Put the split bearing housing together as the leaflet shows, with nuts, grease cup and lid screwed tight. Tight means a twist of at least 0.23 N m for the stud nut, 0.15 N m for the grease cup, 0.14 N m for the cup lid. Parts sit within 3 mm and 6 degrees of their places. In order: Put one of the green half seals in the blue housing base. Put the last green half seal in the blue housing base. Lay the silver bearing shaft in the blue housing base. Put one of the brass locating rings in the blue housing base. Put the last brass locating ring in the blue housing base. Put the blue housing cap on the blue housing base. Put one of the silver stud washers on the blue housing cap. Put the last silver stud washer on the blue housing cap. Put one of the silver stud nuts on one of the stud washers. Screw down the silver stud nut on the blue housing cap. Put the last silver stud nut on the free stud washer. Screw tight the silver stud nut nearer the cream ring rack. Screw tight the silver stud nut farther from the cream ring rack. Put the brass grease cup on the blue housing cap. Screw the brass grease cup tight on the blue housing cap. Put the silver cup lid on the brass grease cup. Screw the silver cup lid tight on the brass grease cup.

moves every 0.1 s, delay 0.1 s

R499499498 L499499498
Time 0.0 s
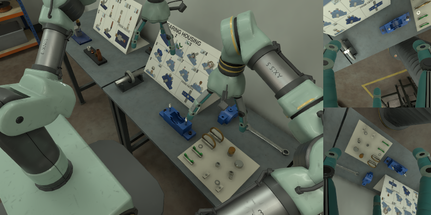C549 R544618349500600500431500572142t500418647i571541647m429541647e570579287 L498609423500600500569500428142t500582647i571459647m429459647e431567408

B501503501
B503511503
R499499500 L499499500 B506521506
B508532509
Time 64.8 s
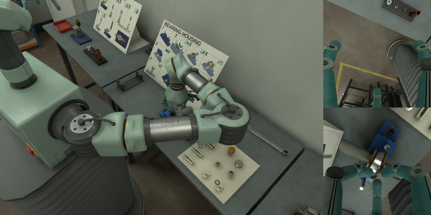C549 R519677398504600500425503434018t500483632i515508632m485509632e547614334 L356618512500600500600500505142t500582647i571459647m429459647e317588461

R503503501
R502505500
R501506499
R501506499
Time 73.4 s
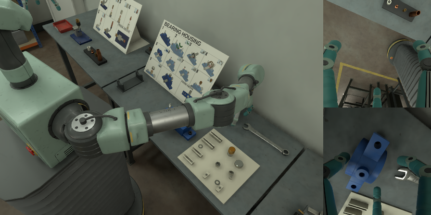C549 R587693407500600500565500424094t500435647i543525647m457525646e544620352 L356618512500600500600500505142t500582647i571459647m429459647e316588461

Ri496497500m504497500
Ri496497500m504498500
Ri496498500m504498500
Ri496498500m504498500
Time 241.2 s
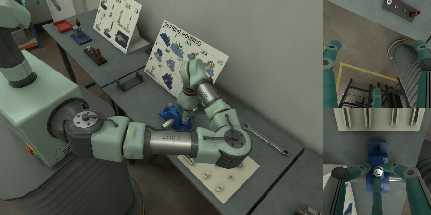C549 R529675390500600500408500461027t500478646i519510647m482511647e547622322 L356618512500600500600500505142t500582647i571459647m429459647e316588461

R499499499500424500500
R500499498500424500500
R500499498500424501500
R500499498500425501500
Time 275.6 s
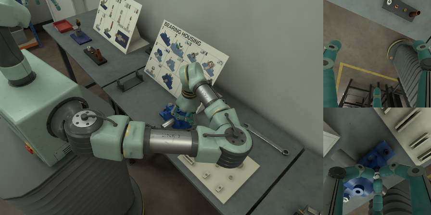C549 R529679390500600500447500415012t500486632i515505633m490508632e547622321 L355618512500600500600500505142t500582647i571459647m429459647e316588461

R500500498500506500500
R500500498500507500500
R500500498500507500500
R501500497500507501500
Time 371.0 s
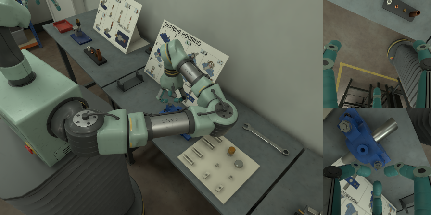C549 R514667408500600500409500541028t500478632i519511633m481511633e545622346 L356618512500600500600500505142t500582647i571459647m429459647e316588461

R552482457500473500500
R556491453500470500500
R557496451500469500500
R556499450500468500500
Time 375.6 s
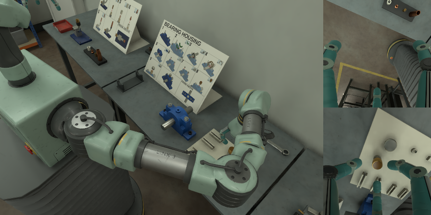C549 R574682361500600500419500442052t500460646i527515647m472516647e542619297 L356618512500600500600500505142t500582647i571459647m429459647e316588461

R499521500t500505499i491495497m510495497
R499514500t500503500i499500500m501500500
R499507500t500504500
Rt500502500i499499500m502499500
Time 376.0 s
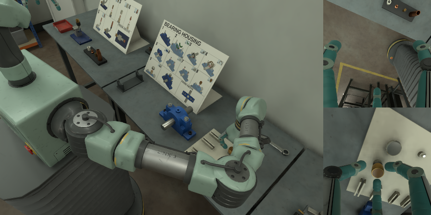C549 R574690361499600500419500442039t500468646i522513645m478513645e543621298 L356618512500600500600500505142t500582647i571459647m429459647e316588461

Rt500509497i489493495m512493495
Rt500501500i502501500m499501500
hold
Rt500499502i502501503m498501503
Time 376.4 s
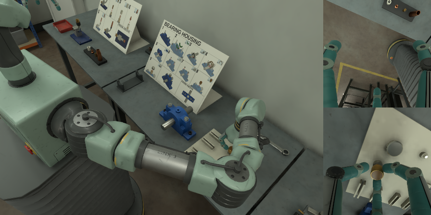C549 R574691361500600500419500442032t500473645i520511645m480511645e543622298 L356618512500600500600500505142t500582647i571459647m429459647e316588461

Rt500510501
hold
Rt500505500i495497500m505497500
Rt500501499i498499499m502499499
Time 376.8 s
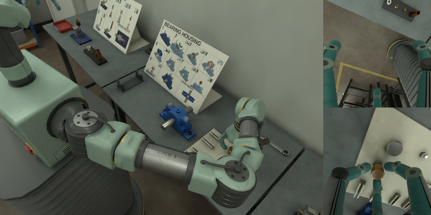C549 R574691361500600500419500442028t500481647i520512647m480512647e543622298 L356618512500600500600500505142t500582647i571459647m429459647e316588461

Rt500504498i493496497m506496497
Rt500507497i491495496m508495496
Ri493496498m506497498
Ri493496497m506497497
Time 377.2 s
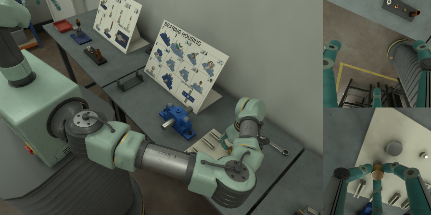C549 R574691361500600500419500442022t500482646i517510646m483509645e543622298 L356618512500600500600500505142t500582647i571459647m429459647e316588461

hold
Rm507496497
Rt500506498
hold
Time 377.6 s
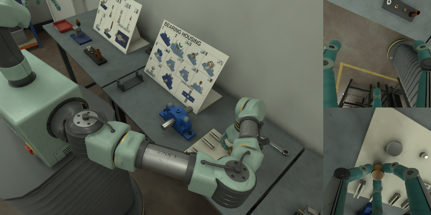C549 R574691361500600500419500442022t500482646i517510646m484509645e543622298 L356618512500600500600500505142t500582647i571459647m429459647e316588461

Ri492496496
hold
hold
Rt500507497i492495496m508495496
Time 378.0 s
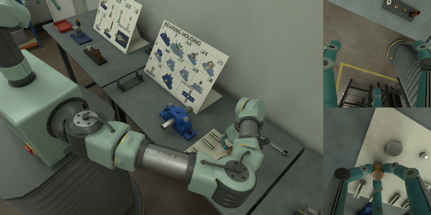C549 R574691361500600500419500442021t500482646i517510646m484509646e543622298 L356618512500600500600500505142t500582647i571459647m429459647e316588461

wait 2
R499487499i491495496
R499474499m509495496
R499456500
R499443501500498500500t500508497
R495434504500491500500
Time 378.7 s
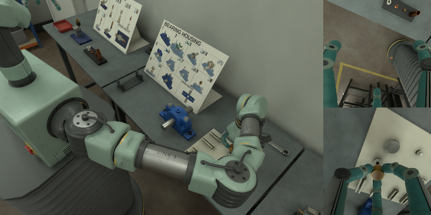C549 R574683361500600500419500442021t500482646i517510646m484509645e543619297 L356618512500600500600500505142t500582647i571459647m429459647e316588461

R490434507500482500500i490494495
R483445512500470500500
R480460514499462500500
R478475515499456500500
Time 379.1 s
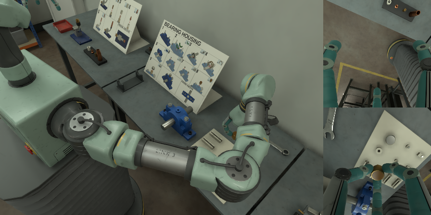C549 R570663364500600501433500426021t500483646i517510646m484510646e543613299 L356618512500600500600500505142t500582647i571459647m429459647e316588461

R479485514500454500500
R478492514500453500500
R478495515500453500500
R478497515500453500500
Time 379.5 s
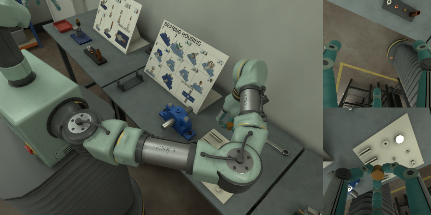C549 R564659369500600500477500403021t500483646i517510646m484510646e544611302 L356618512500600500600500505142t500582647i571459647m429459647e316588461

R478499516500453501500
R477500516500453501500
R476499516500453501500
R476498515501453500500
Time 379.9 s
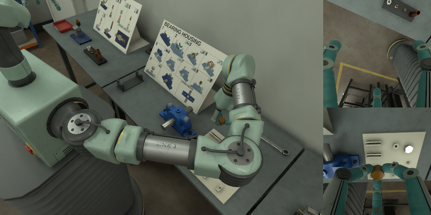C549 R557659374499600500528500404021t500483646i517510646m484510646e545609306 L356618512500600500600500505142t500582647i571459647m429459647e316588461

R477497515501453500500e502491514
R477498514501453500500
R477498514500453500500
R477498515500454500500
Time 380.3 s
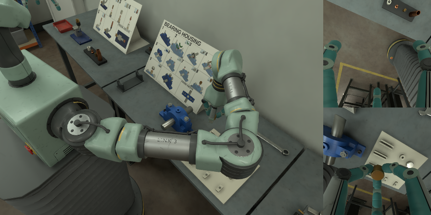C549 R549658379500600500572500431021t500483646i517510646m484510646e545607309 L356618512500600500600500505142t500582647i571459647m429459647e316588461

R477498515500454500500
R476499516500453500500
R475499516500453500500
R475499517500453501500
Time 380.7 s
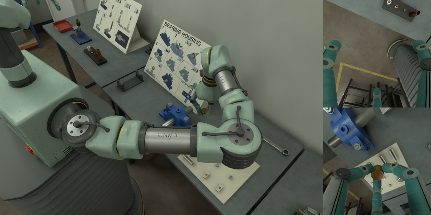C549 R543658383500600500595500469021t500483646i517510646m484510646e546605313 L356618512500600500600500505142t500582647i571459647m429459647e316588461

R475499517500453501500
R476499517500453501500
R477500516501453500500
R478500516501453500500
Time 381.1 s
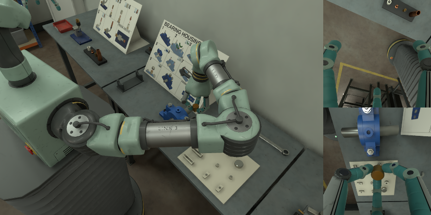C549 R534658390500600499596500527021t500483646i517510646m484510646e546602322 L356618512500600500600500505142t500582647i571459647m429459647e316588461

R478500516501453500500
R478501515500454500500
R478502514500454500500
R479506514500455500500
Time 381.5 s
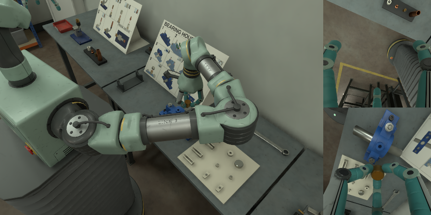C549 R527659395500600500570500571021t500483646i517510646m484510646e546600328 L356618512500600500600500505142t500582647i571459647m429459647e316588461

R480511512500459500500
R485514508500471500500
R492515503500484501500
R497510500
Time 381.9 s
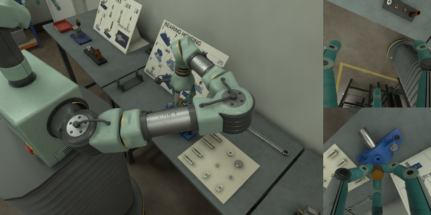C549 R521662399501600499535500594021t500483646i517510646m484510646e546600334 L356618512500600500600500505142t500582647i571459647m429459647e316588461

R500505498501498500500
R500501498
hold
R500499499500500500500
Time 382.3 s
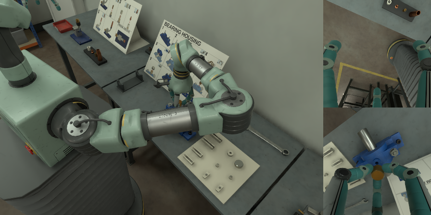C549 R521665399500600500532500595021t500483646i517510646m484510646e546601333 L356618512500600500600500505142t500582647i571459647m429459647e316588461

R500499499
hold
R500500498t500508496i490495495m509495496
R500502498
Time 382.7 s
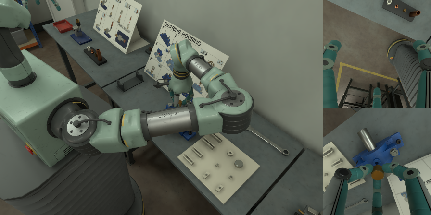C549 R521665399500600500532500595021t500483646i517510646m484510646e546601334 L356618512500600500600500505142t500582647i571459647m429459647e316588461

R500504498
R499505498
R499505498
R499505498
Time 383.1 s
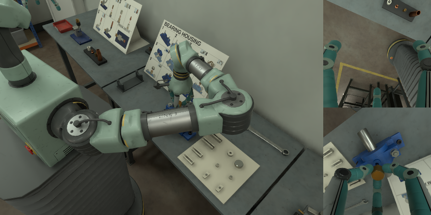C549 R521666399500600500532500595021t500483646i517510646m484510646e546602334 L356618512500600500600500505142t500582647i571459647m429459647e316588461

R500505499
R500504499
R500503499
hold
